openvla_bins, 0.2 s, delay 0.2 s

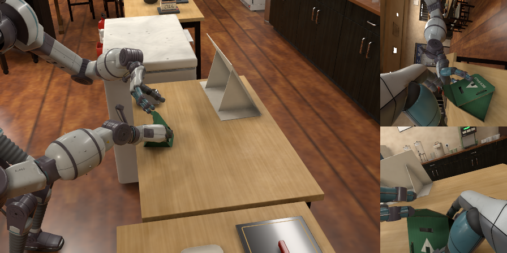R -132 39 1611, 5 18 98, 100 0 -5, 47, tips 22 12 153, 22 103 154, 9 56 79. L -142 -93 1644, 72 69 1, 29 -32 90, 119, tips 21 14 152, 31 -129 153, 5 -131 154. Base. Camera 1674, -3 -85 -52

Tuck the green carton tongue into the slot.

128 128 128 128 128 128 69 128 128 128 128 128 128 128 128 128 129 127 128 129 123 138 254 128 128 128 128 126 128 128 128 128 128 128 128
